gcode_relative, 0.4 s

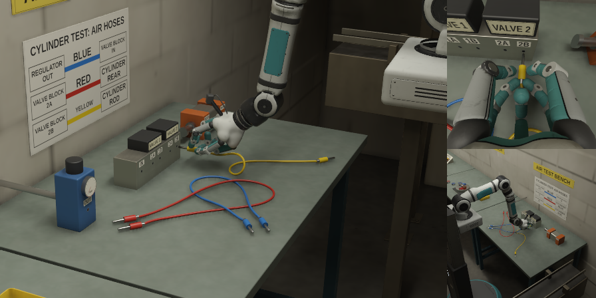R 688 -68 50, 75 2 -66, -51 -61 -61, 23, tips 0 -28 146, 27 -9 147, 7 6 145, 12 -17 93, -8 -6 145. Base. Camera -55 1714 826, 33 -87 -37, -93 -37 3

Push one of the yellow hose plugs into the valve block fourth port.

G91 G1 X14.8 Y-0.6 Z0.9 A0.1 B0.0 C0.2 S21.6
